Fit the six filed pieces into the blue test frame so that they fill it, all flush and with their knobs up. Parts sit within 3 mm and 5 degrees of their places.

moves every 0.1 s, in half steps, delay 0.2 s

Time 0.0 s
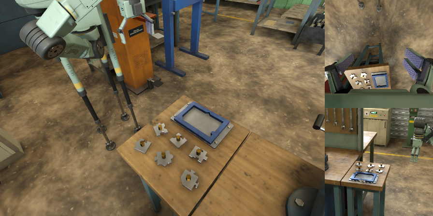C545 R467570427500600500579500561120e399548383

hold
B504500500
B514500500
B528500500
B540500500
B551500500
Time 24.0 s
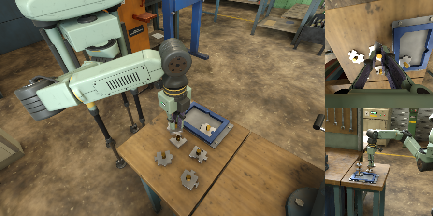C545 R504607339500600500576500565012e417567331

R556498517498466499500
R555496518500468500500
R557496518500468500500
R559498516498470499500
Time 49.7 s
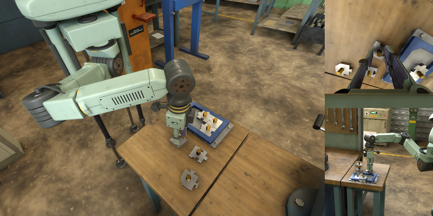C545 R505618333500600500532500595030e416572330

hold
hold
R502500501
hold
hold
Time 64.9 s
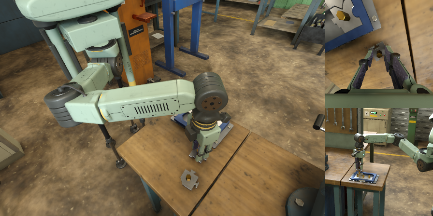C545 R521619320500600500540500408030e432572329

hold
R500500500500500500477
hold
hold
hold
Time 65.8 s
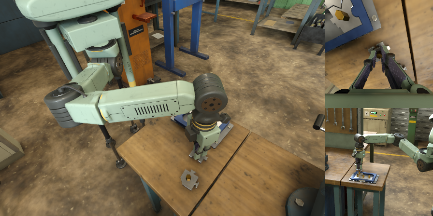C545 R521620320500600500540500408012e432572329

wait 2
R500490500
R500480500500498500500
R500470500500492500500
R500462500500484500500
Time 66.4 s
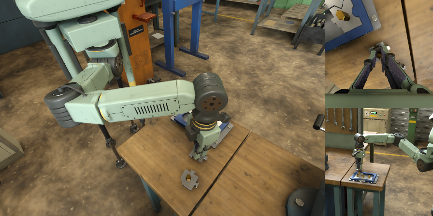C545 R521619320500600500540500408012e432571329

R501460506500474500500
R502462514500466500500
R502470522500462500500
R504478527500462500500
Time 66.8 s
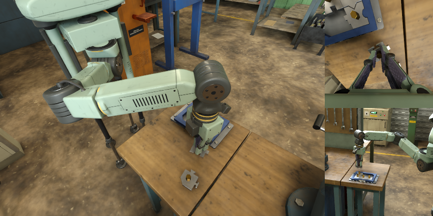C545 R521611321500600500553500415012e433569330

R503488528500462500500
R503494528500464500500
R503496531502462501500
R504498534502462501500
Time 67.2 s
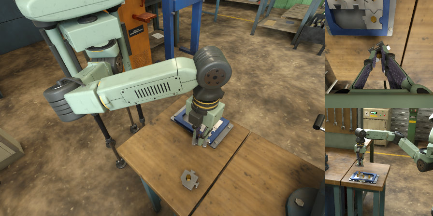C545 R521607326500600499575499434012e434567330

R504498534500462500500
R504498534500464500500e500488503
R505498535500464500500e499474507
R505498535500462500500
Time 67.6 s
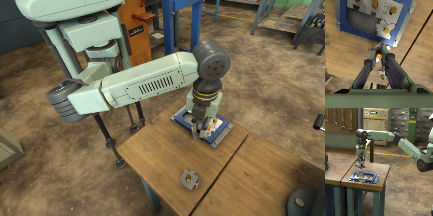C545 R522607333500600499591500458012e435568330

R505500535503462500500
R504502534503462500500
R503500531500464500500
R505498529500464500500
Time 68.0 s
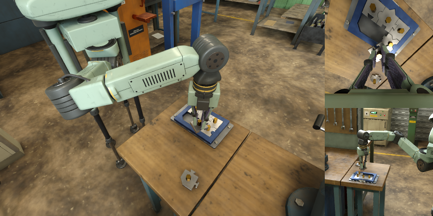C545 R523607341500600500599500486012e436566331

R503502528500462500500
R503506525500464500500
R502508522500470500500
R503512518500478500500
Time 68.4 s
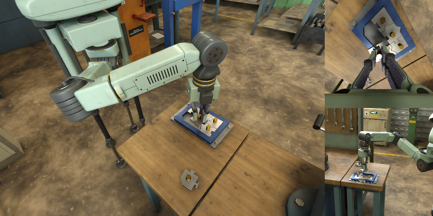C545 R524608347500600500599500514012e438568330

R501516508
R499518502
R498516499
R500514500
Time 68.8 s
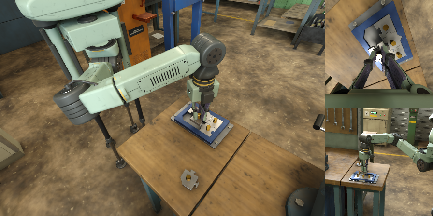C545 R524611350500600500596500527012e439570330

R502510501
R500506500
R500502500
R500502500
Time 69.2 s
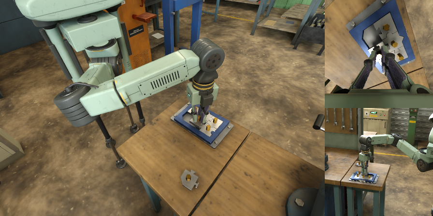C545 R524614350500600500596500526012e439571329

hold
R500498500500498500500
hold
hold
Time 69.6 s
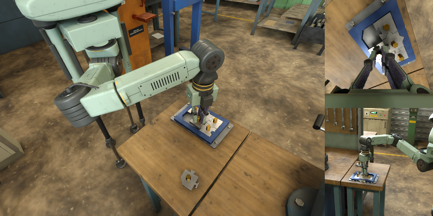C545 R524614350500600500596500526012e439572329

hold
R499500502
R497500500
R498500499
R498500499
hold
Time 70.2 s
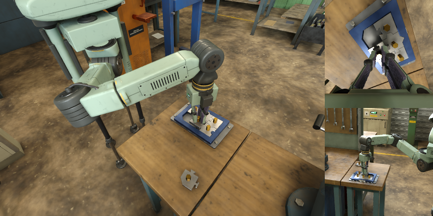C545 R524614350500600500596500527012e438572329

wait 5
R502500501
hold
hold
R501500498
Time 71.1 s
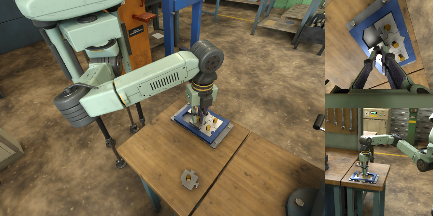C545 R524615350500600500596500527012e438572329

hold
R500500500
R499500502
hold
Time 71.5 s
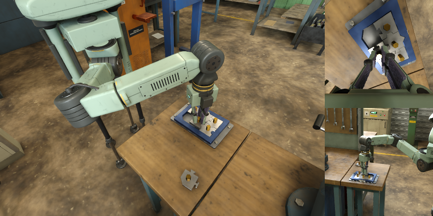C545 R524615350500600500596500527012e439572329

R500500500
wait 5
R500500500
R500502500
R500504500
R500506500
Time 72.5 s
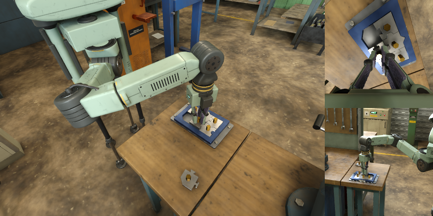C545 R524615350500600500596500527012e438572329

R500506500
R500504500
R500504500
R500504500
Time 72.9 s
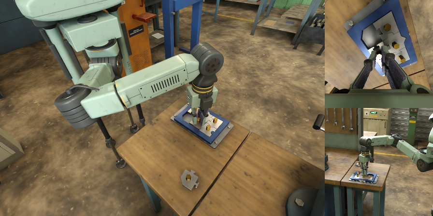C545 R524617350500600500596500527012e438573329

R500504500
hold
hold
hold
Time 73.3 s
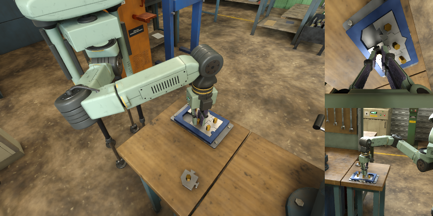C545 R524618350500600500596500527012e438574329

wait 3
R500500500500500500514
R500500500500500500513
hold
hold
R499496502
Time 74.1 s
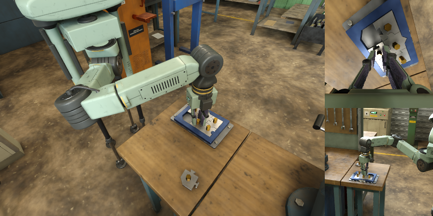C545 R524618350500600500596500527022e438574329

R499488502
R502480501
R502474501
R500474500
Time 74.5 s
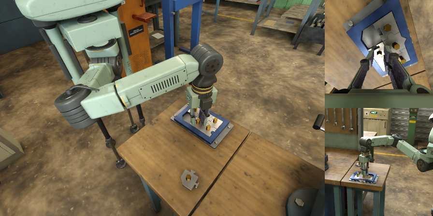C545 R524617350500600500596500527025e438573329

R500480500
R500490500
R500496500
hold
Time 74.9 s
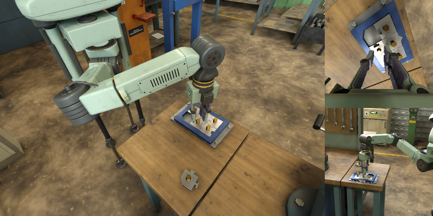C545 R524611351500600500596500527025e439570330

hold
hold
R497496487500500500505
R494492472500498500500e483478505
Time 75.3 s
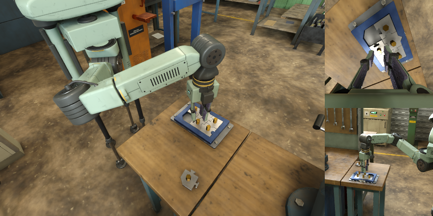C545 R524611351500600500596500527025e439570330

R488490454500496500500e472466509
R483490445500494500500
R481494438500494500500
R483498435500494500500
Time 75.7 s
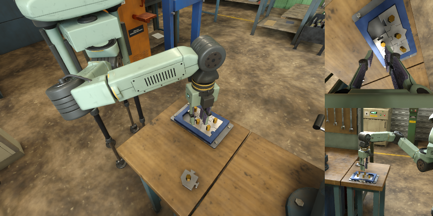C545 R523609343500600500596500529030e436566331

R483502435500494500500
R480502435500494500500
R480500432500494500500
R482498434497494500500
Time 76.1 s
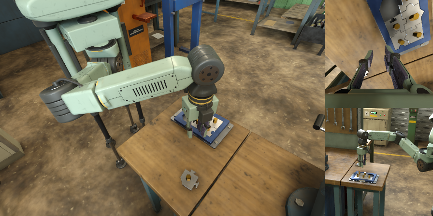C545 R519609329500600500594500534030e431568330

R482500437497494500500
R482502434500494500500
R483502435500494500500
R485504442
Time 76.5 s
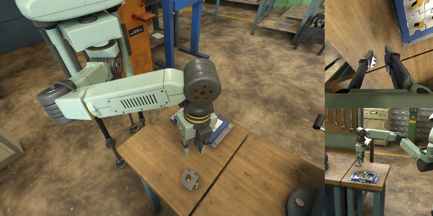C545 R515609315500600500592500538030e428569330

R487510449497496500500
R488518457
R493520471500496500500
R495516481
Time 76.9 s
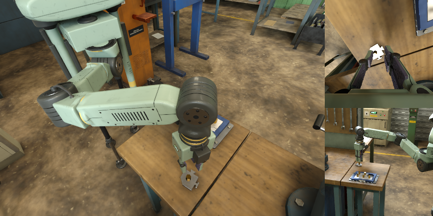C545 R512610302500600500591500541030e428571329

R499510492
hold
R500502500
hold
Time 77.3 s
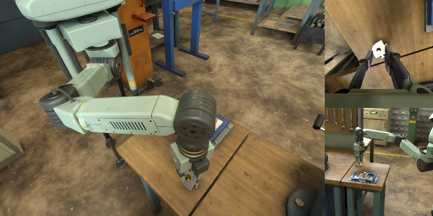C545 R511613299500600500590500543030e428573329

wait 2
R500508500
R500516500
R500522497
R500520497
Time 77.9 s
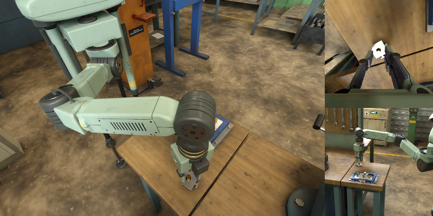C545 R511615299500600500590500543030e428573329

R498516499
R500512500
R500508500
hold
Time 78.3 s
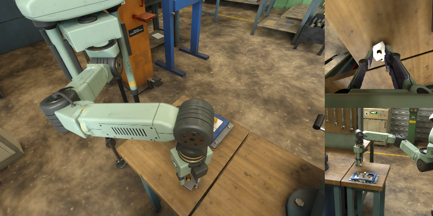C545 R510619298500600500591500542030e427575328

R500502500
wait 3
R500500500500500500477
hold
hold
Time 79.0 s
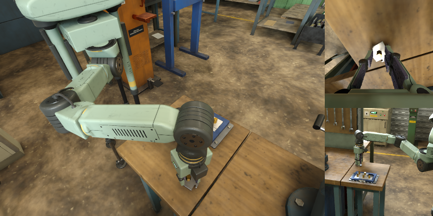C545 R511620298500600500591500543030e427576328

hold
hold
hold
hold
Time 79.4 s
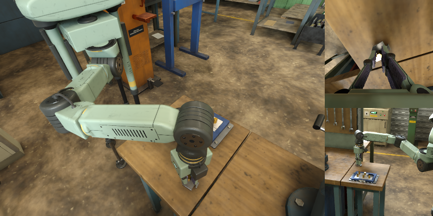C545 R511620298500600500591500542013e427576328

hold
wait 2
R500490500
R502482501
R502470501
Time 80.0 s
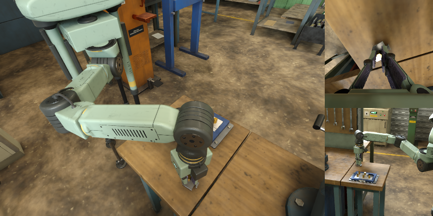C545 R511620298500600500591500542013e427576328

R500460503500502500500
R500448513500504500500
R500446528500504500500
R503466541498504499500
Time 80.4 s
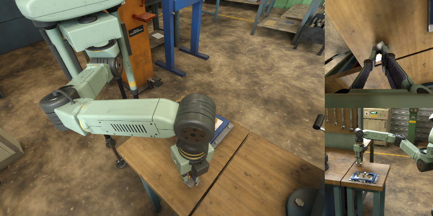C545 R511614299500600500591500542013e428573329

R504488547500504500500
R507500552502504501500
R508500558500504500500
R507498562500504500500
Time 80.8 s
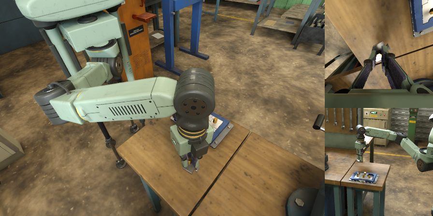C545 R511607307500600500592500539013e427569330

R505498561502504501500
R507498562503506500500
R507496567
R506496566500504500500
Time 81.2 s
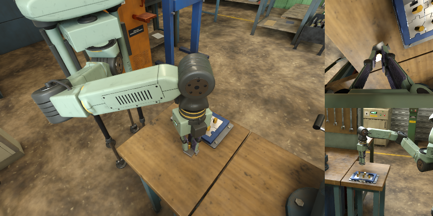C545 R513607320500600499593501536013e426568330

R507496567500504500500
R507500565500504500500
R507502565502504501500
R507500562503504500500
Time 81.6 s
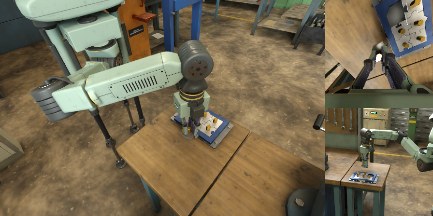C545 R514607334500600499594500533013e426566331

R505498561501504498500
R504498555500504500500
R508500548500504500500
R507508539500504500500
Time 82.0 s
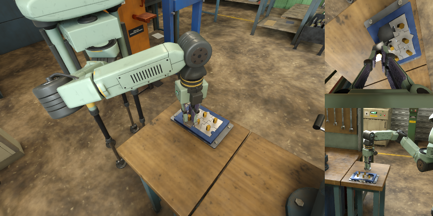C545 R515607348500600500595500530013e428565331

R502516535
R501520521
R501520508
R499516502
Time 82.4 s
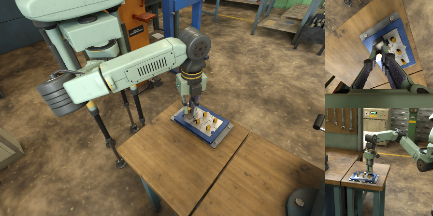C545 R516609357500600499596500528013e431563332

R498514499
R498510499
R498506499
R500502500
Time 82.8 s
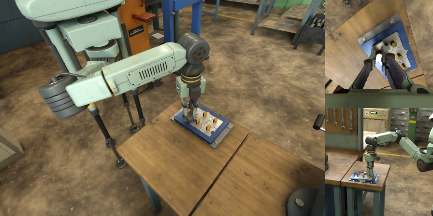C545 R516613358500600499596500528013e431565331

hold
R500500500
hold
hold
hold
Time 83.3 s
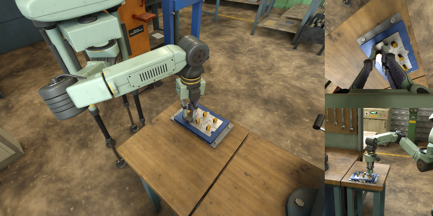C545 R516614358500600499596500528013e431566331

R500498500500502500500
hold
R499500502
hold
R500500500
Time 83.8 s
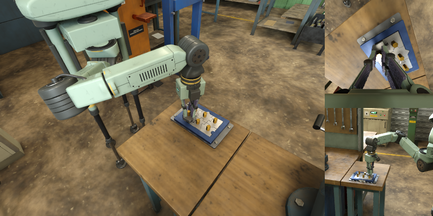C545 R516614358500600499596500527013e431566331

hold
R500500500
R500502500
hold
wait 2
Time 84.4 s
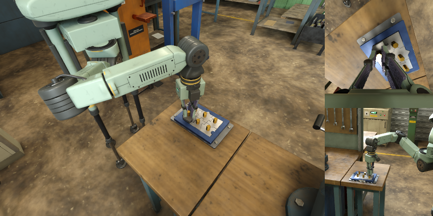C545 R516615358500600499596500527013e431566331

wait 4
R498500499
R498502499
R500504500
R500506500
R500504500
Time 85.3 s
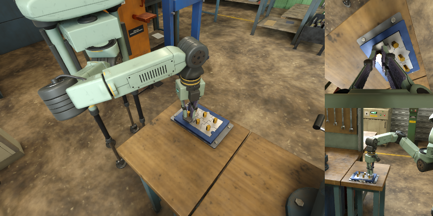C545 R516615358500600499596500527013e431566331

R500504500
R500506500
hold
R497502500
